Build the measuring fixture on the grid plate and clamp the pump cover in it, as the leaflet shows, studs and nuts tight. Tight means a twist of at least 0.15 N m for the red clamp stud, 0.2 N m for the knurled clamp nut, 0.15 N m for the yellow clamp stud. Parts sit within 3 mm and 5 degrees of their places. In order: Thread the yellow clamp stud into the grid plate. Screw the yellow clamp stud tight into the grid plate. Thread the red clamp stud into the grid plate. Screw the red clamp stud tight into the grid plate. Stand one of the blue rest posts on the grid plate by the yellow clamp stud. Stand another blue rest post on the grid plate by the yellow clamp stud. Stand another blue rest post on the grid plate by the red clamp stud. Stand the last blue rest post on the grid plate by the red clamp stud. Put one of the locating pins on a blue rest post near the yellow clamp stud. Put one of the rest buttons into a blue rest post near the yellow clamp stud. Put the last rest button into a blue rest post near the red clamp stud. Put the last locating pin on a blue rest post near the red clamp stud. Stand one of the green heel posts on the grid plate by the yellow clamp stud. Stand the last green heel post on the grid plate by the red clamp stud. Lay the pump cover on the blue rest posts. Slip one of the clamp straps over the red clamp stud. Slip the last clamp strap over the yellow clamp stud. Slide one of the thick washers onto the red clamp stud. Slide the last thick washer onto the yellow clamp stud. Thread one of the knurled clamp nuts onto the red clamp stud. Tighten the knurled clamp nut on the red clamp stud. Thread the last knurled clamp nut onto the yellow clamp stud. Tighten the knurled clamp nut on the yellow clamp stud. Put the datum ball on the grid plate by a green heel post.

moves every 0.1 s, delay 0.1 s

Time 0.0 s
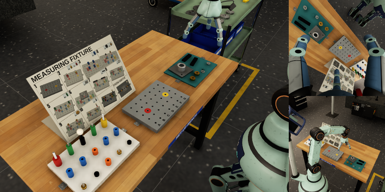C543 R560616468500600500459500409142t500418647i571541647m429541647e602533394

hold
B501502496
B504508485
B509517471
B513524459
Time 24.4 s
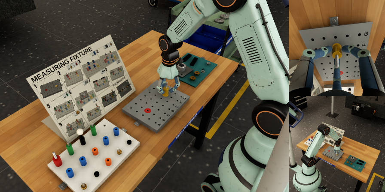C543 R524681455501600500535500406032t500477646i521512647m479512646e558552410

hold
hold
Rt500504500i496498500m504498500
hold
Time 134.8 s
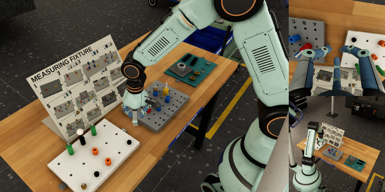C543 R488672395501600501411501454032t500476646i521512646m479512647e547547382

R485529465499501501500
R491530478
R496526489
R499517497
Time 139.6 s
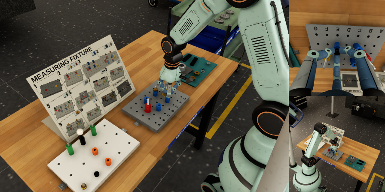C543 R526676443500600500408500461013t500486646i513508646m488507646e561546402

R500504500
R500505500
R500506500
R500505500
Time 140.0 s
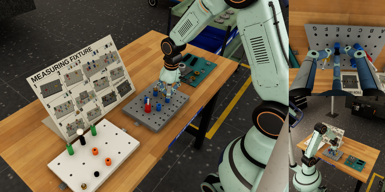C543 R526677443500600500408500461013t500486646i513508646m488507646e561546402

R500505500
R500505500
R500504500
hold
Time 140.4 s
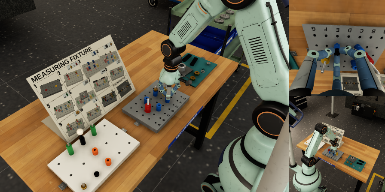C543 R525679443500600500408500461013t500486646i513507645m488507645e560547403

Rt500508497i492494496m509495496
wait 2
Rt500504498i496497498m505498498
R500502500t500500499i499500500m501500500
R501501500t500498500i502501500m498501500
R500498499t500496500i503502500m496502500
R499489498t500492500i506504500m493504500
R496480495i506504500m493504500
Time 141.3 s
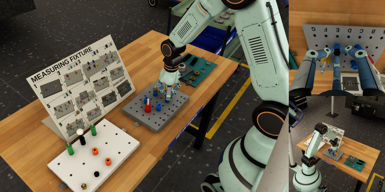C543 R525678443500600500408500461019t500482646i516509646m486508646e560547403

R488476483i504502501m495503501
R478475470t500498501
R472482461
R470491458
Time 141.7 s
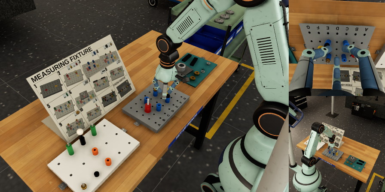C543 R519668434500600501408501461031t500476646i521512647m480512647e563543395

R468497457
R468500457499501501500
R468503456
R468505456
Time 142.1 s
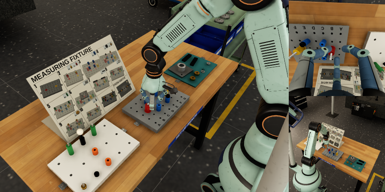C543 R505667415500600501408500461031t500476647i521512647m480512647e559542388

R469506457
R468506456
R468506455
R468506457499501500500
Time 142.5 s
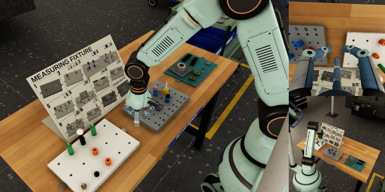C543 R489670394500600501408501461031t500476647i521512647m480512647e549545381

R468506457
R468506457
R468506457
R469506457
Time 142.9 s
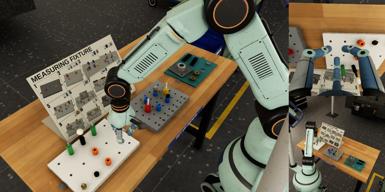C543 R476672378501600500407501462031t500476647i521512647m480512647e541550376

R468506457
R468508457
R471514460
R474521464
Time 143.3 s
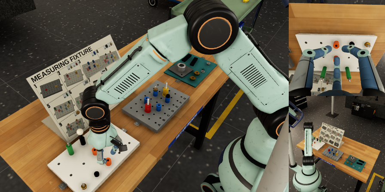C543 R462675359501600500407501462031t500476647i521512647m480512647e531557368

R482525476
R491525488
R497517496
R500508500500501501500
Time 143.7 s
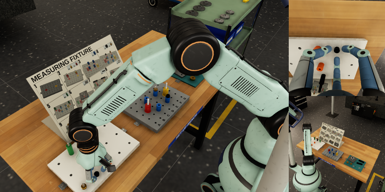C543 R456686350501600500407501462031t500476647i521512647m480512647e522568362

hold
hold
hold
R500503501t500506500i495498500m504497500
R501504502
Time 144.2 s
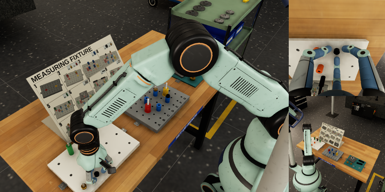C543 R456686350500600500407500463031t500476647i521512647m480512647e522568362

R500504501t500506500i495498500m505497500
Rt500506500i495497500m505497500
R500503500t500506500i496497500m505498500
Rt500506500i495497500m505498500
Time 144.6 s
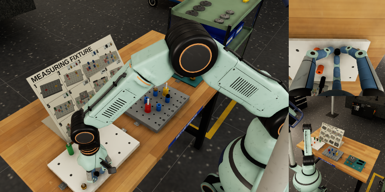C543 R456687351500600500407500463019t500483647i515509647m484509647e521569362

Rt500501500i499499500m501500500
Rt500504498i495497497m505497497
Rt500507496i491494495m509494495
R500502500t500509495i488493493m512493493
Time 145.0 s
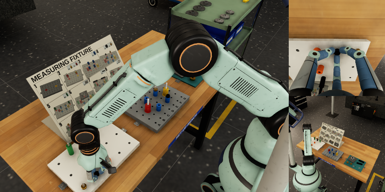C543 R456687351500600500407500463014t500486647i514508647m487508647e521569362

R500499500
R500495500m511494494
R500488500
R500481502
